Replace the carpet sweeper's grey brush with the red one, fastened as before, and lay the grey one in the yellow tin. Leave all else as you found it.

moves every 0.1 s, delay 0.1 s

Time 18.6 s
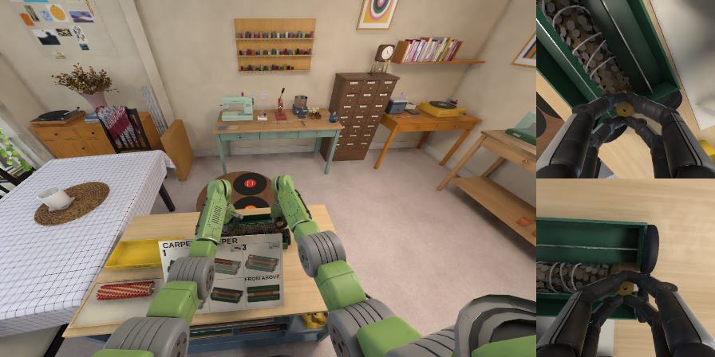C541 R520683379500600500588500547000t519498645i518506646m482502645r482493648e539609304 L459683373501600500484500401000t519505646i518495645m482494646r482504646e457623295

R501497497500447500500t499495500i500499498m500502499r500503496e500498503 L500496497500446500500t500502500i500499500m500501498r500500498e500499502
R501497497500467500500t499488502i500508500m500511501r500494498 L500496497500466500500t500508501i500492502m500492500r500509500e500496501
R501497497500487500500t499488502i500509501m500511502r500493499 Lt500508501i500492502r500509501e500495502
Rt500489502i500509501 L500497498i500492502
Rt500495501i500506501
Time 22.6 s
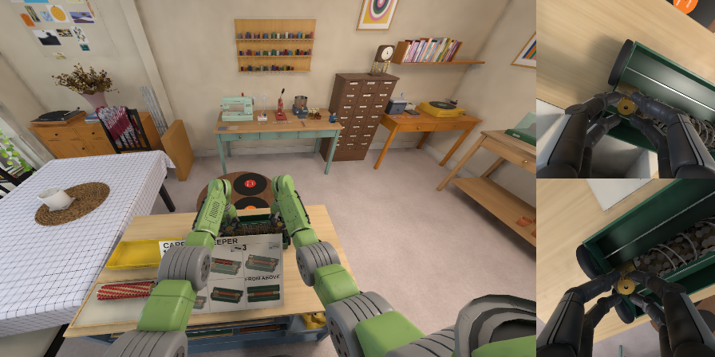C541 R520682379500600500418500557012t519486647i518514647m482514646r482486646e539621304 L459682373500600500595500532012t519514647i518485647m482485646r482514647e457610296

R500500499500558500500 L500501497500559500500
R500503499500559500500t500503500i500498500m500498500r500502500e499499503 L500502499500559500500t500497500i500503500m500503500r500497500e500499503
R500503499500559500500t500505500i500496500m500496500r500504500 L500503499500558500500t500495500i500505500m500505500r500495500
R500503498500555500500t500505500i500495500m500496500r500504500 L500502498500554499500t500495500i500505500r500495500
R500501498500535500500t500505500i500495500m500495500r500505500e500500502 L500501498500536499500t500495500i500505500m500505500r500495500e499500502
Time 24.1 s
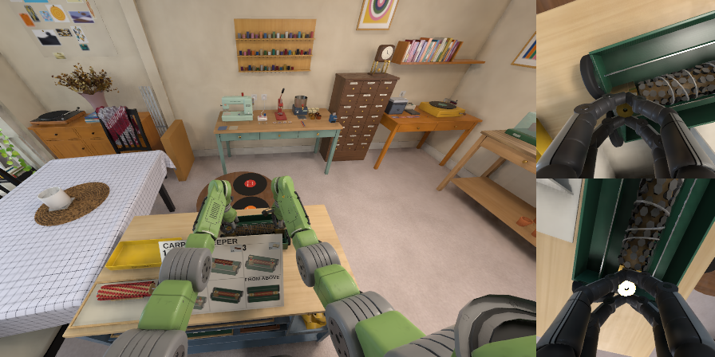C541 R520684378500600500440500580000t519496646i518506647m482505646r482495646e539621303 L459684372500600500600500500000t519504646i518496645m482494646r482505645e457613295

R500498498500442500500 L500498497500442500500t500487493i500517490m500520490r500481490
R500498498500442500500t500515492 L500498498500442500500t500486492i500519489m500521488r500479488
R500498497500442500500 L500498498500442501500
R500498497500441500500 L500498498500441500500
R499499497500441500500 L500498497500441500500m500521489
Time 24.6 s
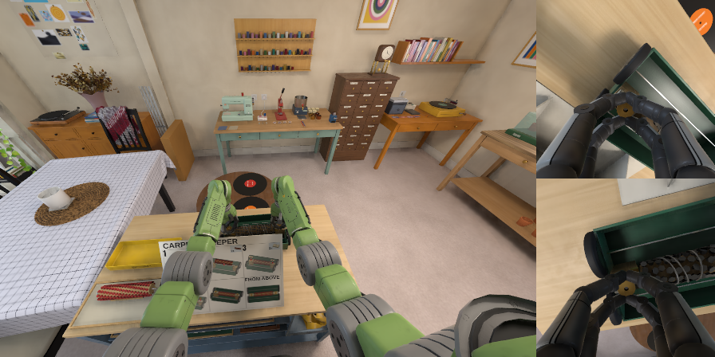C541 R520684378500600500401500490000t519496646i518506647m482505646r482495646e539619303 L459684372500600500552500585000t519504645i518497645m482494645r482505645e457617295

R499499497500441500500 L500498497500441500500t499486493
R500499497500442500500 L501498498500442501500
R500498497500442500500e499503503 L501499498500442500500e501500504
R500498497500442500500 L500499498500442500500
R500499497500441500500 L500498497499441500500
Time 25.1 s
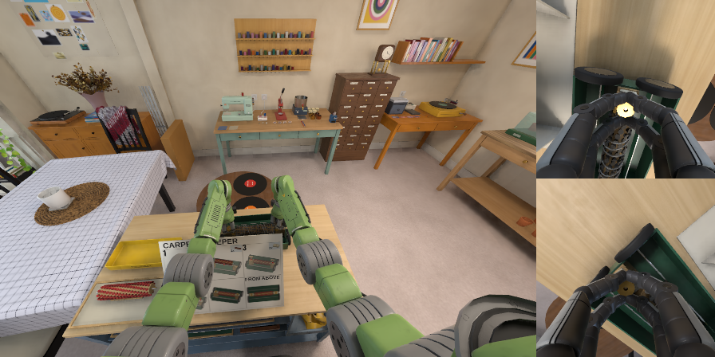C541 R520683379500600500467500406000t519496646i518506647m482504646r482496645e539618303 L459683373500600499444500583000t519506647i518496645m482494646r482505645e457618294

R500498497500441500500m500479488 L500498498499442500500
R501499498500441500500 L500499498500442500500
R501498498500442500500r500520489 L500499498500441500500
R500498498500442500500 L500499498500441500500
R500499498501442500500 L500499498500442500500
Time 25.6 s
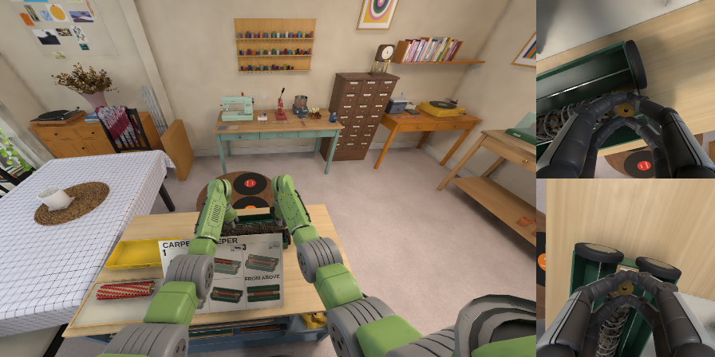C541 R520683379500600500564499423000t519496646i518506647m482503645r482495646e539616304 L459683373501600499400501495000t519506647i518496645m482494646r482505645e457621295

R500499499501441500500 L500499497500442500500
R500498498500441500500 L500499498500441500500
R500498498500441500500 L500499498499441500500
R500499498500442501500 L500498498499442500500
R500499497500442500500 L500498497500442500500
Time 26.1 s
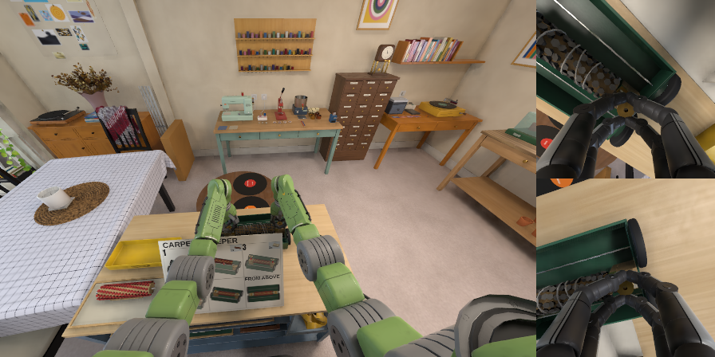C541 R520683379500600500600500506000t519496646i518506647m482503645r482495645e539613304 L459683373501600499444500417000t519506647i518496645m482494646r482505645e457622295

R500498497500442500500t499512493i500479489m500484491r500518490 L500498497500441500500t500486492i500518490m500519490r500482490
R500496497500441500500t499503497i500490494m500494496r500508495 L500496498500441500500t500495496i500507496m500508495r500493496
R500496497500454500500t499491501i500505499m500507501r500495500 L500496498500454500500t500505499i500495500m500496500r500505500
R500496497500476500500t499488502i500510501m500511502r500490501 L500496498501476500500t499508500i500491501m500492501r500509501
R500496497500493500500t500488502i500511501m500511502r500489502
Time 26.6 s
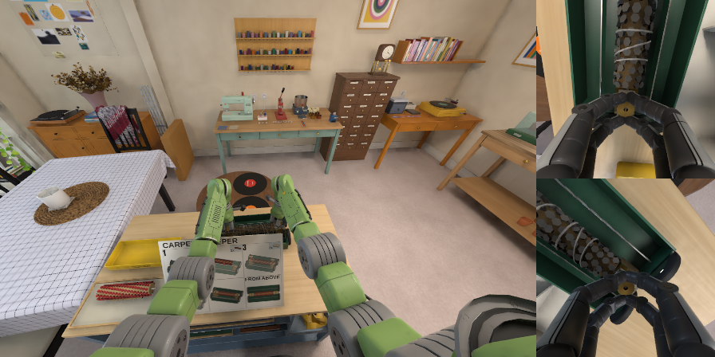C541 R519682379500600500564500577002t518491646i518509645m482507645r482492645e539610303 L459682372501600500523500403002t519510646i518492645m482491646r482508646e457624295

Rt500493502i500509502m500509502 Lt500504501i500493502r500507501
Rt500495501i500503501m500504501r500498501 Li500497501r500503501
R500500500500507500500m500501500 L500500500500507500500r500501500
R500499500500527500500i500498500m500499500 L499499500500527500500
R500498499500547500500 L499498499500547500500
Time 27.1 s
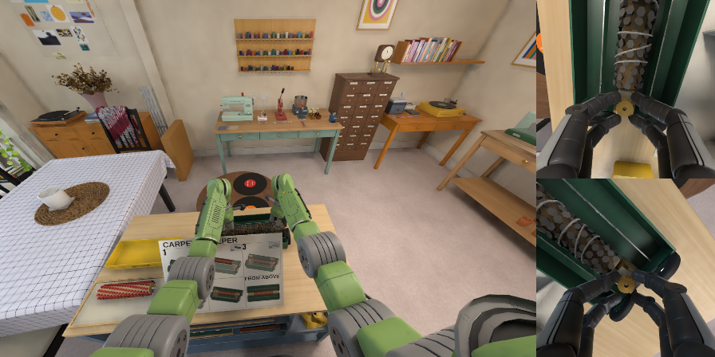C541 R519681379500600500580500560015t518484647i518515647m482515647r482486647e539610304 L458682373501600500500500400012t519514647i518486647m482486647r482514647e457623295

R500498498500557500500 L500498498500557500500
R501498498500558500500t500502500 L500498498500558500500
R501499498500558500500 L501498498500558500500
R501499499500559500500 L501499498501559500500
R500499499500559500500t500501500 L501499498501559500500
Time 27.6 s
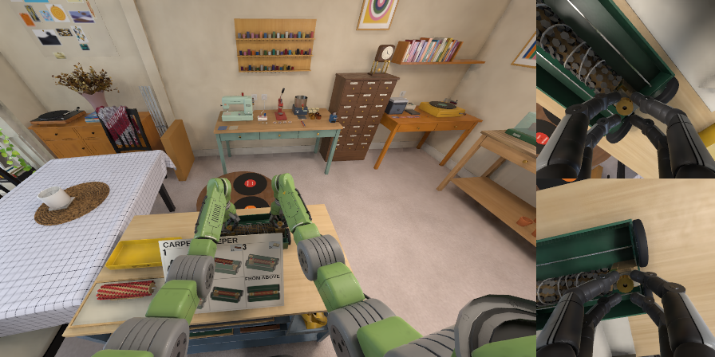C541 R520681380500600499593500462013t518485647i518514647m482514647r482486647e539614304 L459681373501600500414501449012t519514647i518486647m482486647r482514646e457622295

R500499499500558500500 L501499498500558500500
R500499498500558499500 L500498499500558500500
R500499498500558499500r500499500 L500499499500559500500
R500500498500558500500 L500499498500559500500
R500499499500559500500 L500499498501558500500e500491501
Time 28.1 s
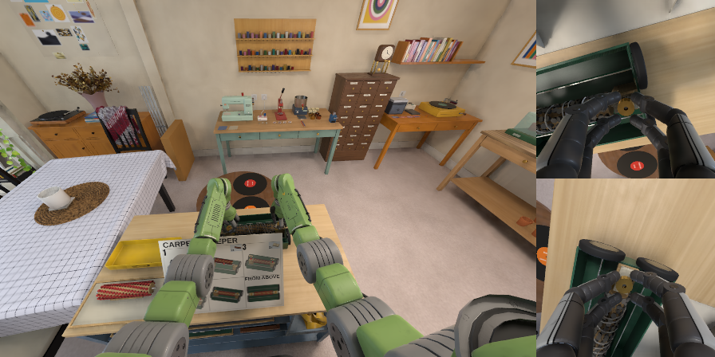C541 R520681379500600500526500403013t518485647i518514647m482514647r482486647e539617304 L459681373501600499408501538012t519514647i518486647m482486647r482514646e457620295

R501499499500559500500 L500500498501558500500
R500498499500558500500 L500499499501558500500
R500500498500558500500 L500500498500558500500
R500499500500558499500 L500499498500559500500
R500500499500559500500 L500499499500559500500
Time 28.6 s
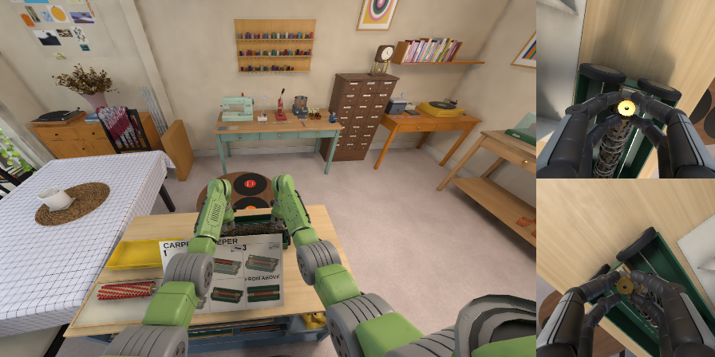C541 R520682379500600500424500436013t518485647i518514647m482514647r482486647e539620304 L459682373500600499495501600012t519514647i518486647m482486647r482514646e457618295

R500499498500559500500 L500499499501558500500
R501499498500559500500 L500499499501558500500
R501499499500558500500 L500499498501559500500
R501499499500558500500 L500499498500559500500
R500499499500558500500 L501499498500558500500
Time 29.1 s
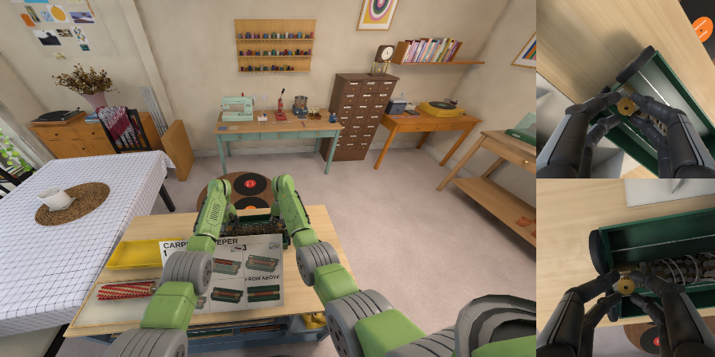C541 R520682379500600500403500523013t518485647i518514647m482514647r482486647e539622304 L459683373500600500577500563012t519514647i518486647m482486647r482514646e457615295

R500499498500558500500 L501498499500558500500
R500500498500558500500 L500499499500558500500
R500501498500559500500i500501500 L500500499500559500500
R500503498500559500500t500505500i500497500m500496500r500504500 L500502498501558499500t500496500i500504500m500504500r500497500
R500503498500558500500t500506500i500495500m500495500r500505500 L500503498501558499500t500495500i500505500m500505500r500496500
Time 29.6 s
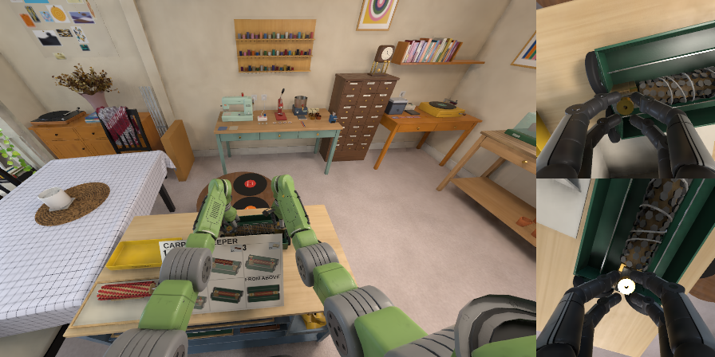C541 R519683379500600499480501598008t518488647i518512647m482513647r482487647e539624304 L459683373501600500590500457009t519512647i518487647m482488647r482513646e457612296

R500502499500551500500t500506500m500494500r500505500 L500503498500552500500t500495500i500506500m500505500r500496500
R501500499500531500500t500506500i500495500m500494500r500506500 L500501498500531500500t500495500i500506500m500505500r500495500
R501500498t500505500i500495500m500494500r500506500 L500499499500511500500t500495500i500506500m500505500r500496500
R501499498501502500500t500502499i500498499m500497499r500503499 Li500501499m500505500r500495500
Rt500510495i500487494m500487494r500512494 L501499498t500498499i500505498m500503499r500498499
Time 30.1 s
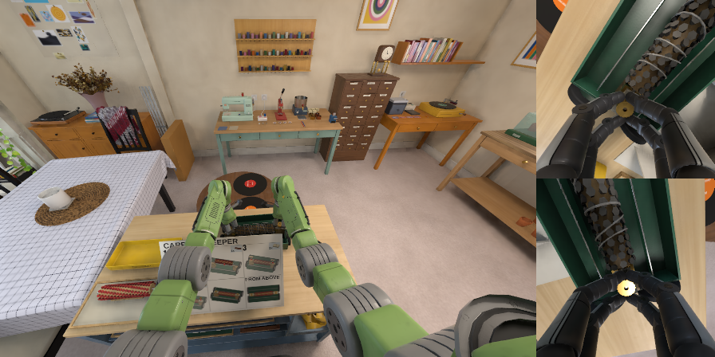C541 R519684379500600500518500598000t518493647i518507647m482507647r482493647e539624304 L459684373501600500568500427000t519506647i518491647m482493647r482507647e457610296

Rt500516492i500479489m500479488r500520489 Lt500493496i500513494m500511494r500490495
Rt500518491i500476487m500476486r500523487 Lt500489494i500519491m500516491r500485492
Lt500488494i500520490m500518491r500483492
R501498498500493500500t500511495i500483492m500483492r500516493 L500498498500493500500t500488494i500521489m500518490r500483491
R501498498500472500500 L500498498500473500500t500489495i500518491m500516492r500485493
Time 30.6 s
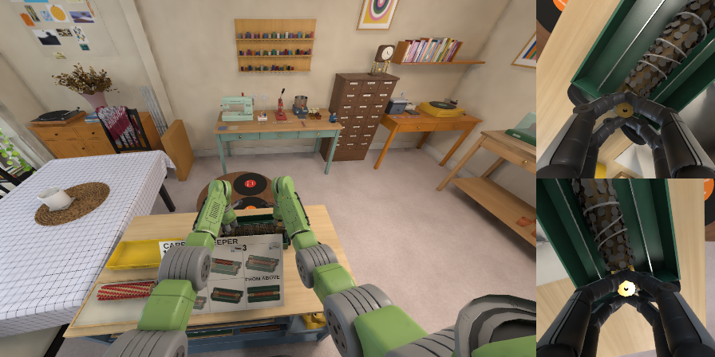C541 R519684379500600500510500599000t519496646i518507646m482506646r482495646e539625303 L459684372501600500573499432000t519504646i518494647m482495646r482506645e457610296

R501498498500453500500t500512494i500482491r500516492 L500499499500453500500m500517492
R501498498500443500500t500513493i500480490m500480490r500519490 L500499498500443500500t499487494i500520490m500519490r500483491
R500499498500442500500t500515492i500477488m500478488r500521488 L500498498500442501500t499486493i500522488m500521489r500481490
R500499499500442500500t500516491i500476487m500476486r500522487 L500499498500442501500t499485492i500524487m500523487r500479489e500502502
R500498498500441500500 L500499498500441500500
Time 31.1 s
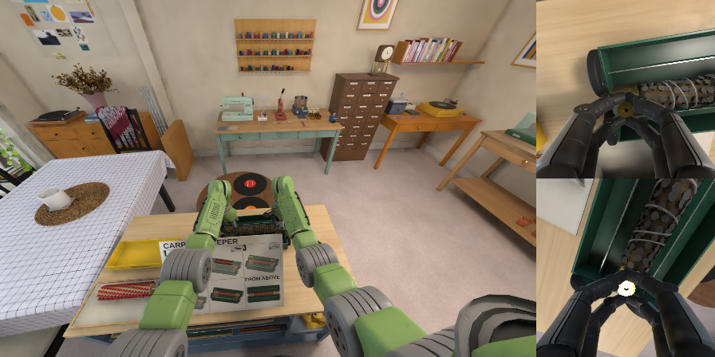C541 R520684379500600500423500563000t519496646i518506646m482505646r482495646e539624304 L459684373500600500597500524000t519505646i518494646m482495646r482505645e457614295

R500498498500441500500m500477487 L500499498500441500500
R500499498500441500500 L500499498500441500500
R500499498500441500500 L500499498500442500500
R500499498500442500500 L500499498500442500500
R500499498500442500500 L500499498500442500500
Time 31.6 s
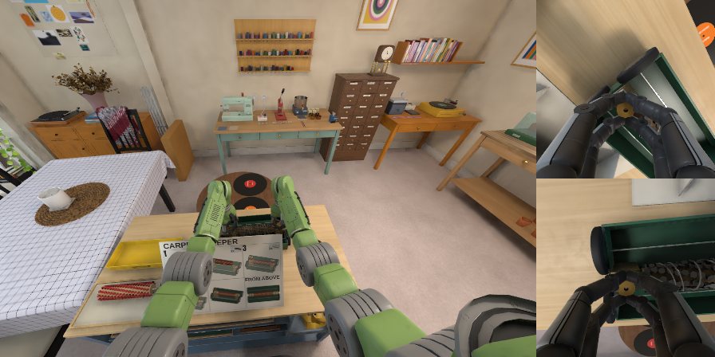C541 R520684379500600500406500466000t519496646i518506646m482505646r482495646e539622304 L459684373500600500530500596000t518505646i518495646m482495646r482505645e457617295

R500498498500441500500 L501498498500441500500
R500499498500441500500 L500499498499441500500
R500499498500442500500 L500499498499442500500i500520488
R500498498500442500500 L500498498500442501500
R500498498500442500500 L500498498500442501500t500485492
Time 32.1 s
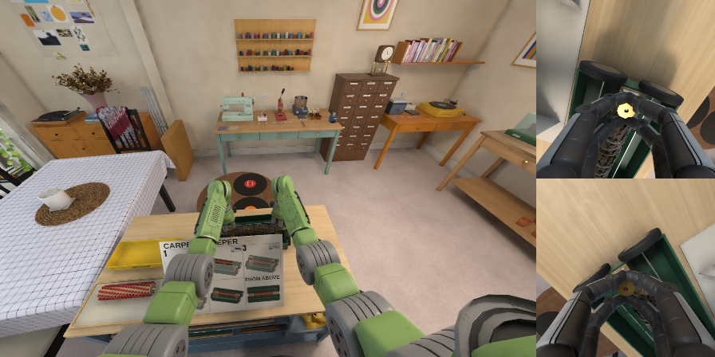C541 R520684379500600500481500402000t519496646i518506646m482505646r482495646e539620304 L459684373500600499433500574000t518505646i518497645m482495646r482505645e457620295

R500499498500441500500 L500499498500441500500
R500499497500441500500 L500499499500441500500
R500499497500441500500 L499499498500441500500
R500499498500442501500 L500498498500442500500
R501499498500442501500 L500499498500442500500
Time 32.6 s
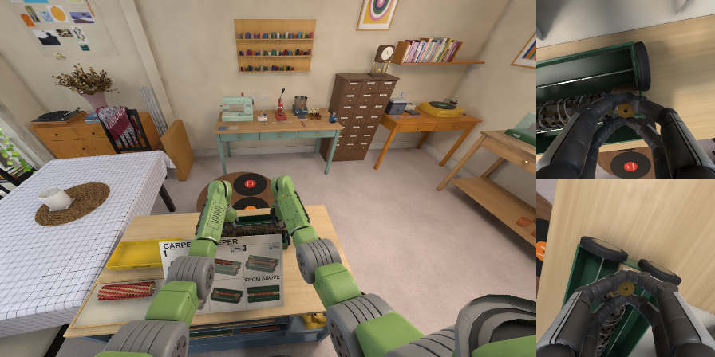C541 R520684380500600499568500426000t519496646i518506646m482505646r482495646e539618304 L459684373500600500400500491000t518505646i518498645m482497646r482503645e457622295

R501498498501442500500 L500499498500442500500
R501498498501441500500e500490502 L499499498500441500500
R500498498500441500500 L499499498500441500500m500521488
R500498498500442500500 L500499498500442500500
R500498498500442500500t499515492i500477488m500478488r500521488 L500498498500442500500t500485492i500518490m500521488r500483490
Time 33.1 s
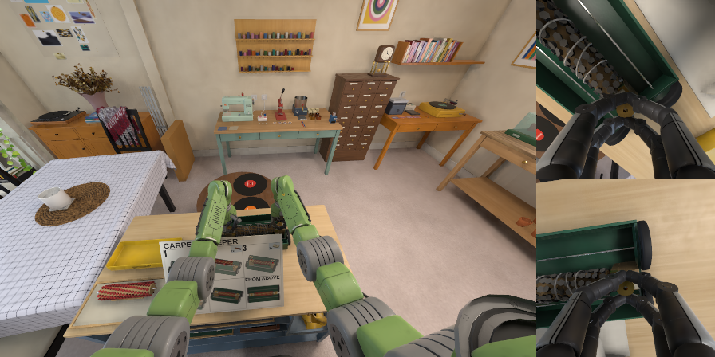C541 R519684379500600500595500530000t519496646i518506646m482505646r482495646e539614304 L459684373500600500466500406000t519505646i518498645m482495646r482502645e457624295

R500497497500442500500t499507496i500486493m500487493r500513493 L500497498500442499500t500492495i500509495m500512493r500492495
R500495497500448500500t500496499i500500498m500501498r500499498 L500496498500448499500t500503499i500496500m500499498r500504500
R500496497500468501500t500490500i500507500m500509500r500492500 L500496498500468500500t500509500i500488502m500491500r500511502
Ri500508500r500492500 Lt500510501i500487502m500491501r500511502
Rm500507501r500493501 Lt500508501i500488502m500492501r500511502
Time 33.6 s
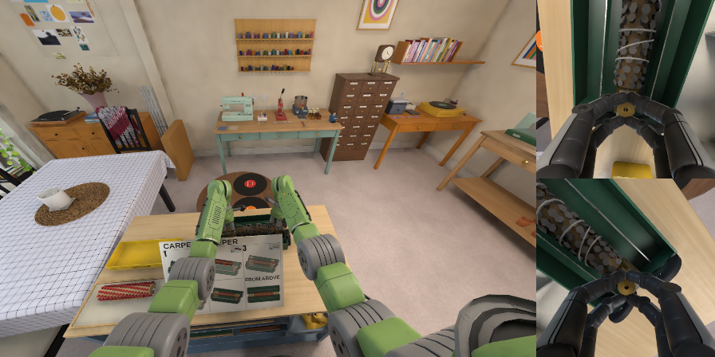C541 R519683379500600500563500578007t519488646i518511646m482511646r482489646e539612304 L459683373501600500524500403007t519512646i518490646m482489646r482510646e457624295

Rt500497501 Lt500502500i500494501m500496501r500505501
Rt500497501m500501500 Li500499500
Li500501500r500499500
R500499499500509500500 L500499499500509500500r500499500
R500498499500530500500 L500497498500530500500
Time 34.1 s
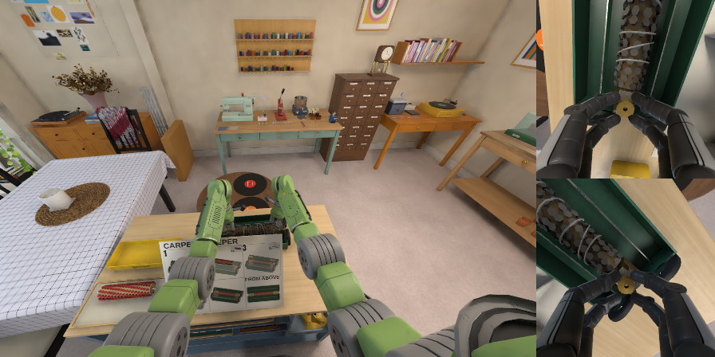C541 R519683379499600500566501575012t518486646i518514646m482514647r482486646e539612304 L459683373501600500520500402013t519515646i518485646m482485647r482514646e457624295

R500497498500548499500 L500497498500548500500
R500498498500557499500 L500497498500557500500
R500499499500558500500t500501500 L500498499500558500500
R501499499500559500500 L500499499500558500500
R501499499500558500500 L500500499500558500500
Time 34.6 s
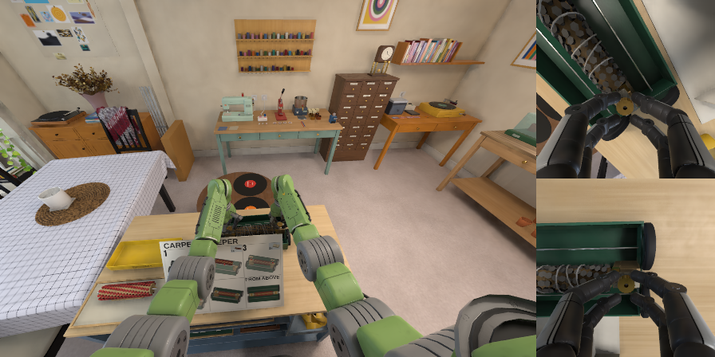C541 R520682380500600500600500491013t519485647i518515646m482514646r482486646e539615304 L459683373501600500433500426013t519515646i518486646m482485647r482514646e457623296

R501499498500558500500 L500499498500559499500
R501499498500558500500 L500498498500559499500
R500498499500559499500 L500498498501558500500
R500498499500559499500 L501499499501558500500
R500499499500558500500 L501500498500558500500
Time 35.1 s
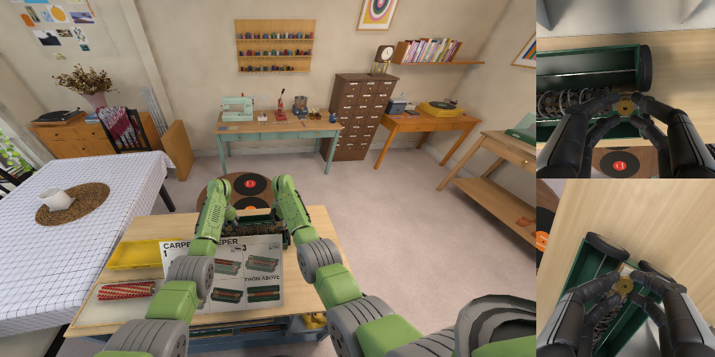C541 R520682380500600500543500410013t519486647i518515646m482514646r482486646e539618304 L459683373501600499402501520013t519515646i518486646m482485647r482514646e457622295

R501500498500558500500 L500498499500559500500
R501499499500558500500 L500499499501559500500
R500499499500558500500 L500499499501558500500e500491502
R500499498500558500500 L500499498500558500500
R499499498500559500500 L500499498500559500500
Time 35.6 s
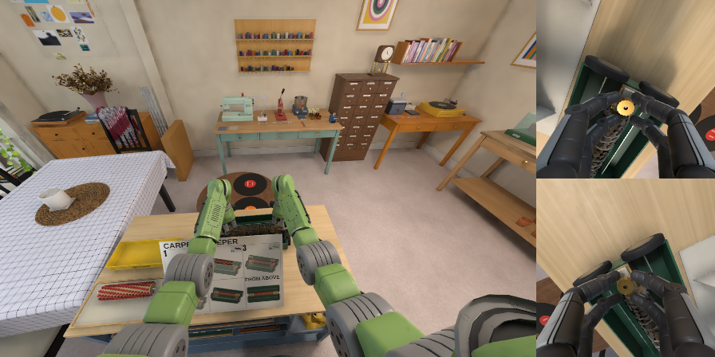C541 R520682379500600500437500423013t519486647i518515646m482514646r482486646e539621304 L459683373500600499477501597013t519515646i518486646m482485647r482514646e457618295

R500499498500559500500 L501499498501558500500
R500499498500558500500 L500499498501558500500
R500499499500558500500 L500499498500558500500
R500499499500558500500 L500499499500558500500
R501499499500558500500 L500499499501558500500
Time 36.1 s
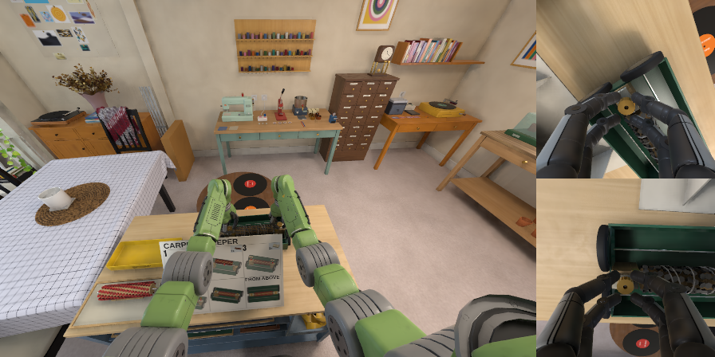C541 R520682379500600500400500504013t519486647i518515646m482514646r482486646e539623304 L459683373500600500564501577013t519515646i518486646m482485647r482514646e457616296

R501499499500558500500 L500498499501559500500
R500499499500559500500 L500499498500559500500
R500500498500559500500 L500500499500558500500
R500501498500558500500 L500501499500558500500
R500502498500558500500t500505500i500497500m500496500r500503500 L500502498500558500500t500496500i500504500m500505500r500496500
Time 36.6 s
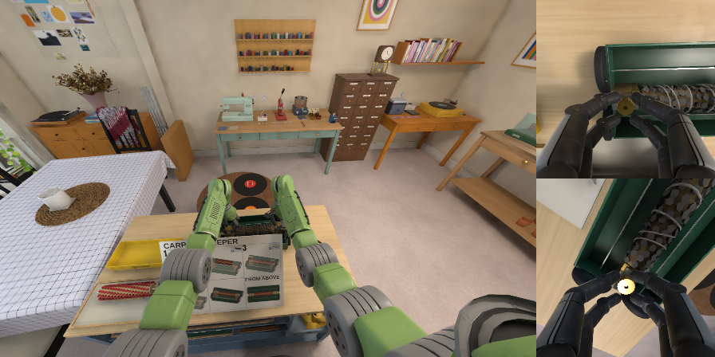C541 R519683379500600500462500592013t519486647i518514646m482514646r482486646e539624304 L459683373500600500597500474013t519514646i518486646m482485647r482514646e457613296

R500503499500558500500i500496501m500495500r500504501 L501503498500558499500i500505500r500495500e500490504
R500502499500550500500t500505500m500495500r500504500 L500503498500550499500t500496500i500505500m500506500r500495500
R501501499500529500500t500505500i500495500m500495500r500505500 L500501499501529500500t500496501i500505500m500506500r500495500
Rt500505500i500494500m500495500r500505500 L500500498500510500500t500497501i500505500m500506500r500495500
R500499498t500504500i500494500m500495500r500505500 Lt500495500i500505500r500495500
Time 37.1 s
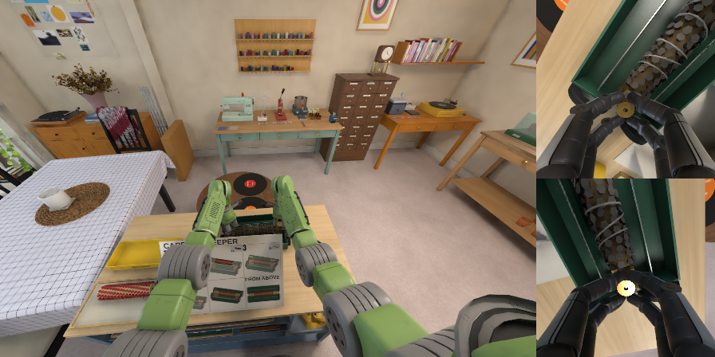C541 R519684379500600499517501598000t519493647i518509647m482508647r482491647e539624304 L459684373501600500568500426000t519508647i518492647m482493647r482508647e457610296

R500499498501500500500t500502499i500497499m500498499r500502499 Lt500495498i500507497m500508497r500493497
Rt500506497i500491495m500492496r500507496 Lt500490495i500515493m500516492r500485493
Rt500510494i500486492m500486492r500513493 Lt500488494i500519491m500519490r500482491
Rt500511494i500484492m500484492r500515493
Rt500511494i500484492m500484492r500515493
R500498497t500511495 L501498498
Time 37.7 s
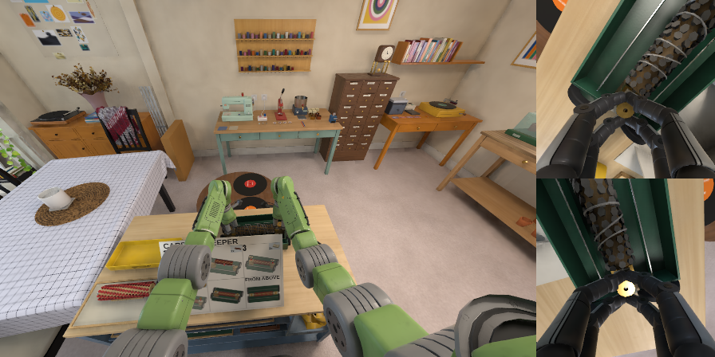C541 R519684379500600500517500598000t519496646i518507646m482506646r482495645e539625303 L459684373501600500568499427000t519505646i518494647m482495647r482505646e457610296

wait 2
R500498498500477500500t500512494i500482491m500482491r500516492 L500497498501477500500
R500497498500454500500t499514493i500480489m500480489r500518490 L500497498500454500500
R500497498500442500500t499515492i500478488m500478488r500521489 L500497498500442500500t500488494i500518491m500519490r500482491
R500497498500442500500 L500498498500442500500t500487493i500520489m500521488r500480489
R500498499500442500500t500513493 L500498498500442501500t500485493i500522488m500523487r500478488
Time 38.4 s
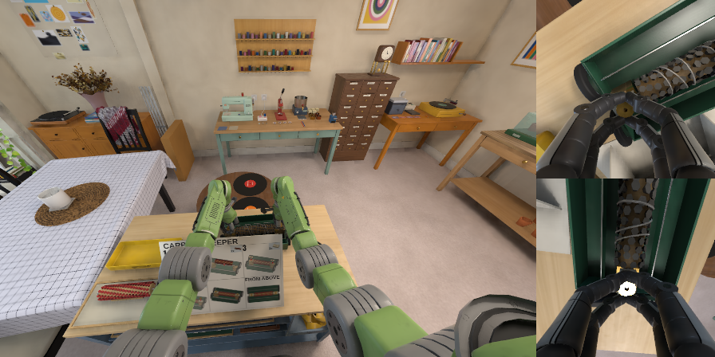C541 R519684378500600500458500591000t518498645i518505645m482505646r482494646e539624303 L459684372501600500598499479000t519505646i518494647m482495647r482505646e457613295

R500498498500442500500 L500498497500442501500t499485492i500523487m500524486r500477487
R500497498500441500500 L501498497500441500500
R500497498500441500500 L500498497500441500500
R499498498500441500500 L500498497500442500500t500485492
R499498497500441500500 L500498497500442500500
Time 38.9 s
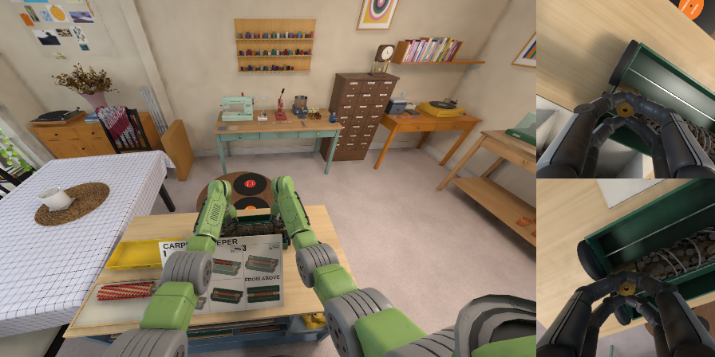C541 R520684378500600500401500510000t519497645i518505646m482504645r482495645e539623303 L459684372500600500568500573000t519505646i518494647m482495647r482505646e457616294

R500498497500442500500 L500498497500441500500
R500498497500442500500i500479488 L500498498500441500500
R501498497500441500500 L500498498500442500500
R501498497500441500500r500521488 L500498498499442500500
R501498497500442500500 L500498498499442500500
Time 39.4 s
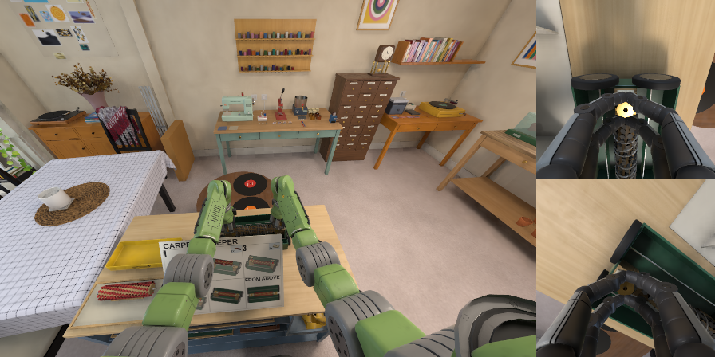C541 R520683379500600500440500420000t519497646i518505646m482502645r482495646e539621303 L459684373500600500473500596000t519505646i518495647m482495647r482505646e457619294

R501498498500442500500 L500498498500441500500
R500499498500442500500 L500498498500441500500
R500499498501442500500 L500498498500442500500
R500499498501441500500e500491502 L500498498500442500500
R500498498500441500500 L500498498500441500500
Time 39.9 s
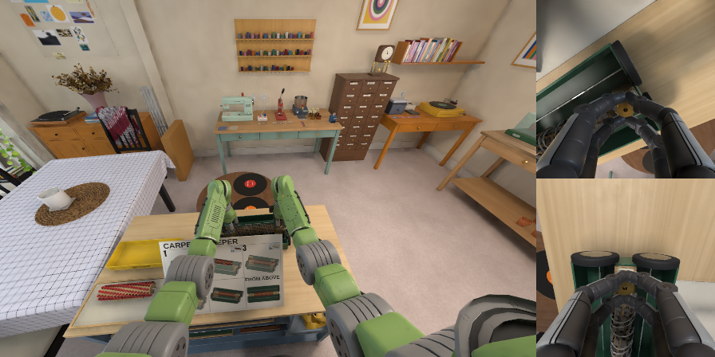C541 R520683379500600500538500407000t519497646i518505645m482502644r482493646e539619303 L459684373501600500403501526000t519505646i518495647m482495647r482505646e457622295

R500499498500441500500 L500498498499441500500
R500499498500442500500t499514492m500483490 L500498498499442500500
R500498497500442500500 L500498498500442500500
R500498497500441500500 L500498498500441500500
R500498497500441501500 L500498498500441500500
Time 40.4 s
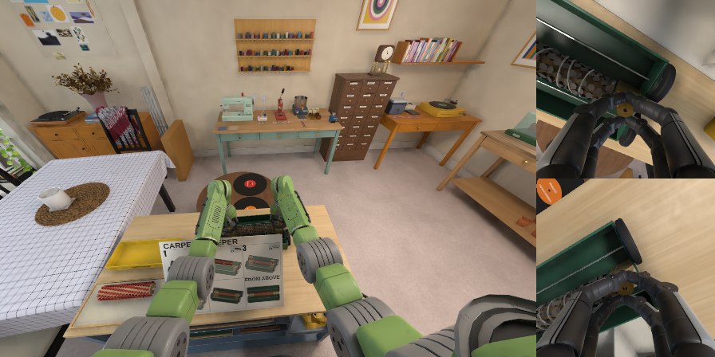C541 R520683379500600500599500485000t519497645i518505645m482501644r482494646e539616303 L459684373501600500428500430000t519505646i518495647m482495647r482505646e457623295

R500498497500442501500i500479489m500483491 L500497498500442500500m500524487r500478488
R500497497500442500500t500508495i500486492m500490494r500516491 L500496498500442500500t500491495i500516491m500517491r500485492
R500496498500445500500t500496499i500499498m500503500r500502497 L500495498500445500500t500501498i500502497m500502497r500498497
R500496498500464500500t499489501i500508500m500512502r500493499 L500495498500464500500t500508500i500492500m500492500r500508500
Rt499490502i500508501m500512503r500492501 Lt499508501i500491501m500492500r500509501
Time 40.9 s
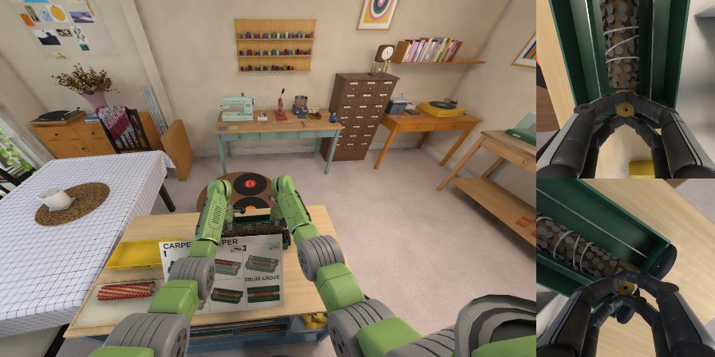C541 R519683379500600500567500574000t519494645i518507645m482502644r482494645e539612303 L459683373501600500519500402000t519507646i518494646m482493646r482506646e457624295

R500498498500498500500m500511503 L500498497500498500500r500507501
hold
Rt500498500m500502500 Lt500501500i500499500
Rr500499500
hold
